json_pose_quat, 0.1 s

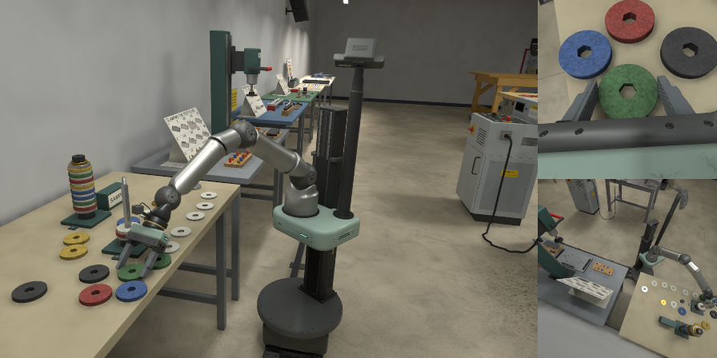R 835 102 17, 68 28 -68, 39 -92 0, 74. Base. Camera 1170 996 601, -65 -69 -33, -74 67 3
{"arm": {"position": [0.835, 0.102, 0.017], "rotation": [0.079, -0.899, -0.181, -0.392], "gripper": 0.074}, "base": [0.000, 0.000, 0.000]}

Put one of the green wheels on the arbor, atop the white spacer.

{"arm": {"position": [0.835, 0.102, 0.024], "gripper": 0.065}}
